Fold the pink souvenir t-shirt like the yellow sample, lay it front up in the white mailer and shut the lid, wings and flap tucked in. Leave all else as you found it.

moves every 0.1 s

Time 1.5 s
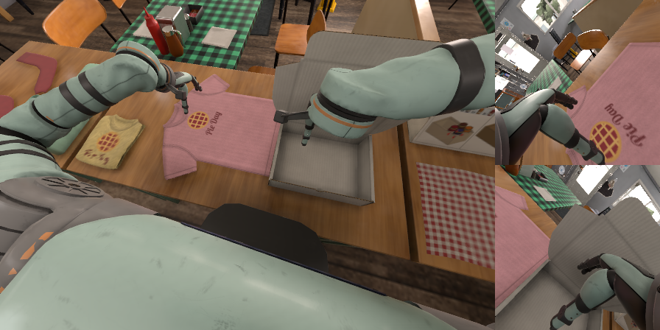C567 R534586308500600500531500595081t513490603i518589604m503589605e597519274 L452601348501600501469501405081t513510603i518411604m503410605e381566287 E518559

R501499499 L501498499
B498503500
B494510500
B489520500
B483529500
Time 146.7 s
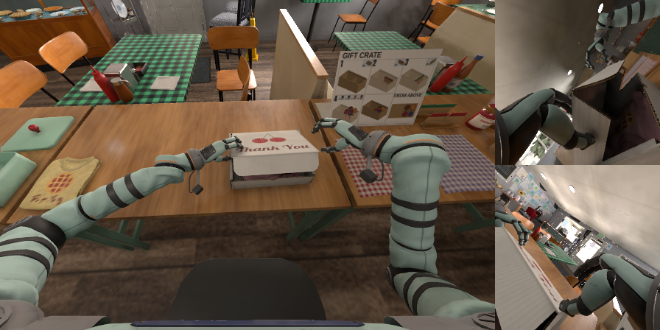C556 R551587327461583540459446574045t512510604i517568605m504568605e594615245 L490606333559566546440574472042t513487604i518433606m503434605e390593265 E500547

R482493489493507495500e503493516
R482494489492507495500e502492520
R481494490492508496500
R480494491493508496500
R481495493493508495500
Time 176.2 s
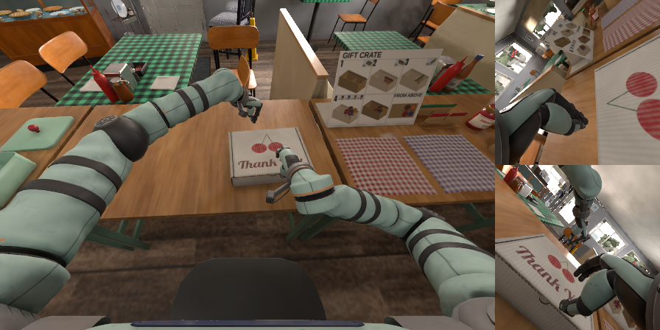C556 R526605319497592538493462592045t513511604i517568605m503569605e598599269 L507607372503600503423504437000t510462603i518463604m503457606e437561304 E500547

Lt504496499i500501500
Lt504491497i499503498m500505497
Lt504489496i499505498m500506497
hold
R499499499
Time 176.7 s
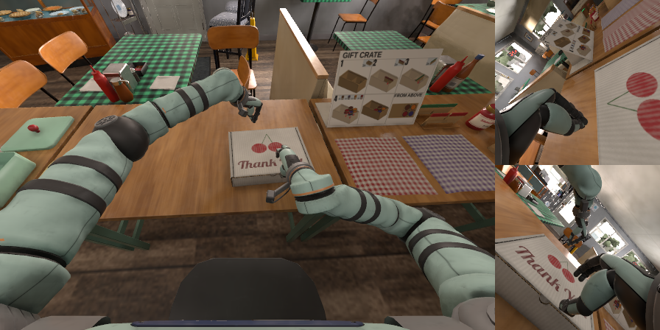C556 R526605319497592538493462592045t513511604i517568605m503569605e598599269 L507607372504600502423504437000t509461603i517462604m503457606e437561303 E500547

Lt504493497i500504498m501505497
Lt504494498i500503499
Lt505493497
Lt505491496i500504498m501506497
R500498499t500498500i500501500m500501500 L498498498
R507493499499500500500t500493500i500507500m500507500 L486491491501497500500t504501501i501495502m500497501
R516487498498500500500t500487500i500513500m500512500 L470483482502493499500t502525505i502471505m499475503
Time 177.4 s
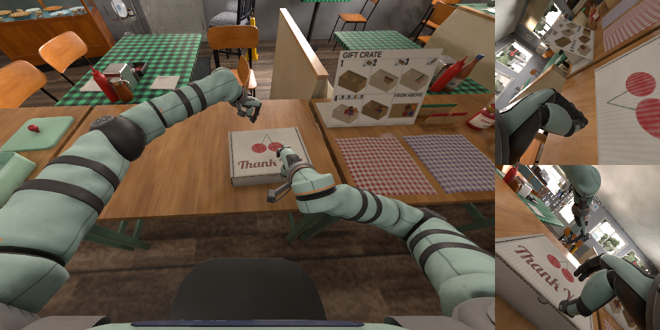C556 R527605319497593537493463592049t513508604i517570605m503570605e599598269 L504605371503600503424505435000t510461603i517462604m504456606e433561303 E500547

R519484498497500499500t500484500i500516500m500516500 L461479478502492498500t501541503i502456503m499459501
R519484498497500499500t500485499m500515500 L460479478501491498500t502545499i500461499m500461498
R520484499497500499500i500507499e514490495 L462481479501491498500i499476497
R519484500497500499500i500503499e485530480 L464483479501491498500i499485496m501490497
R519485501497500500500e443568466 L466484479501491498500
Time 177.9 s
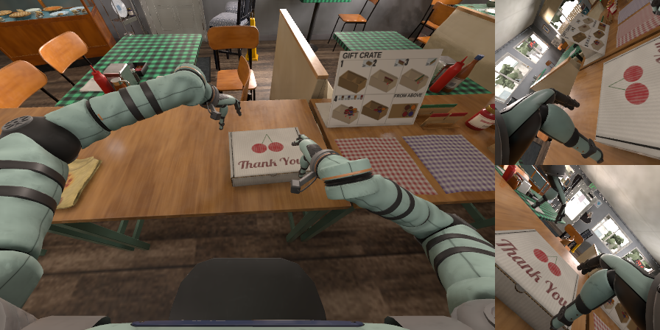C556 R538597319497595532492468594081t513490603i517588605m503589605e603599264 L484596361506599509436511424081t512509604i518417606m503412606e406556296 E500547

R521487501498501499500e410571465 L466485480501491498500i500494498
R521489500498502498500e384551474 L468488481501492499500
R520494498497502499500e413523490 L472490482501492499500
R519496498496501499500e493499506 L474492483501492499500
R520492499497501498500e535490514 L476492483500491500500
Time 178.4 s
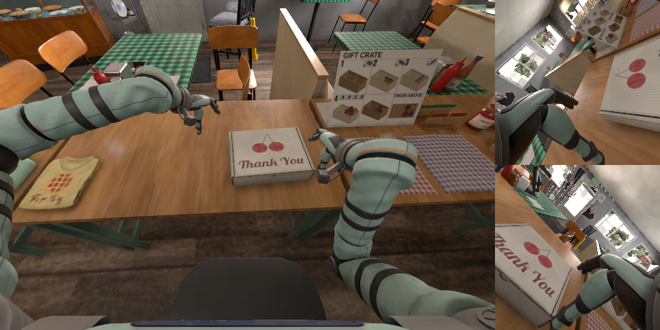C556 R550592319497596526492474596081t513489603i517588605m503590605e568620255 L468590351508599513449515415081t512511603i518413605m504411605e391551286 E500547

R523491499497501499500e525490512 L477492482499490500500
R521492499497501499500e514492510 L476494481499490500500
R518492500497500499500e521490509 L475494482500490500500
R518491501497500499500e531487508 L476494483500490500500
R519492501497500500500e536485505 L478495483499490501500
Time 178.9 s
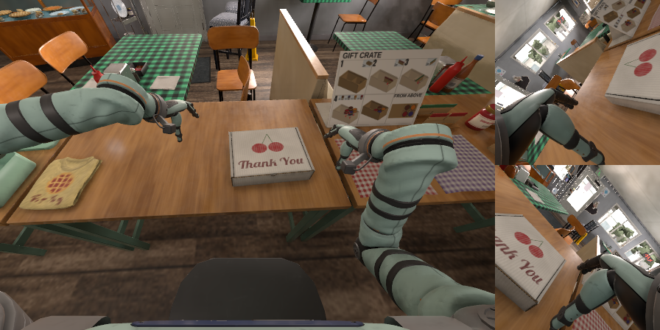C556 R561588319499598520492480598081t513489603i517588605m503590605e582614260 L454587342505599514467515407081t512511603i518413605m504411605e381546275 E500547

R520493501497500500500e537484501 L480495484499490501500
R520494501497500500500e535483499 L482496484500490500500
R519494500497500500500e531483496 L482497484500490500500
R514496499497500500500e522487496 L486498488499492500500
R506497499e509495499
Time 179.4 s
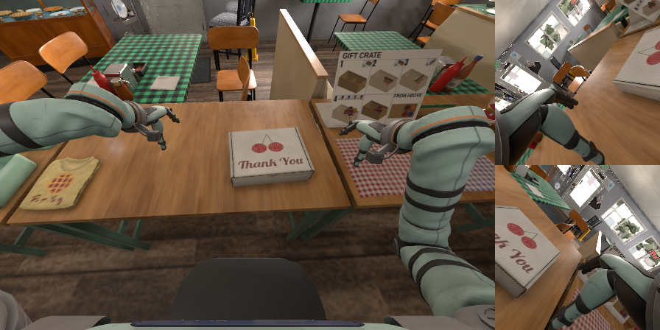C555 R570586320499599514492486599081t513489603i517588605m503590605e600606259 L443586334503599515484515402081t512511603i518413605m504411605e375541266 E500547

Re501500501 L499499498
hold
hold
hold
R501498498
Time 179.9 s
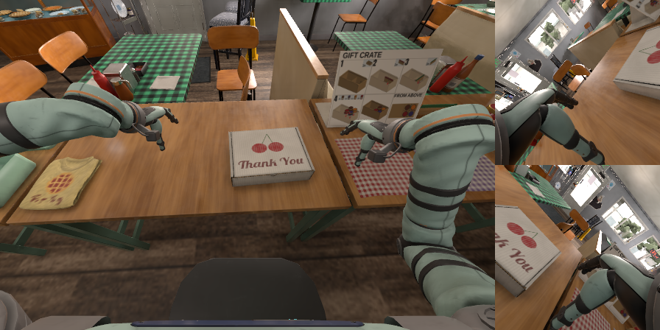C556 R570586320499599514492486599081t513489603i517588605m503590605e600605258 L443586334503599514484514402081t512511603i518413605m504411605e375541266 E500547

hold
R501499499
hold
hold
hold
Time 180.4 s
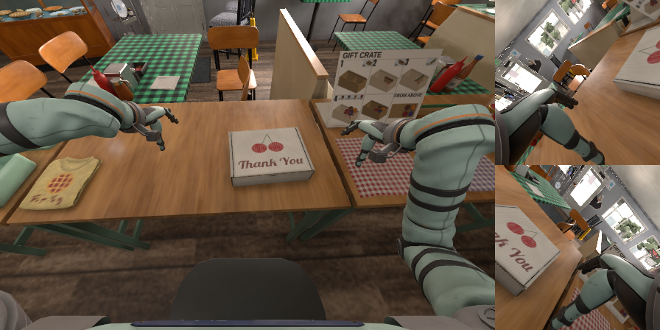C556 R571586320499599514492486599081t513489603i517588605m503590605e600605258 L443586334503599514484514402081t512511603i518413605m504411605e375541266 E500547

hold
hold
hold
hold
hold
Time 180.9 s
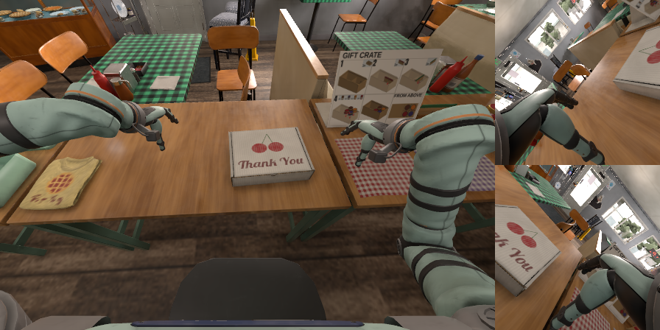C556 R571586320499599514492486599081t513489603i517588605m503590605e600605258 L443586334503599514484514402081t512511603i518413605m504411605e375541266 E500547

hold
hold
hold
hold
hold
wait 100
done
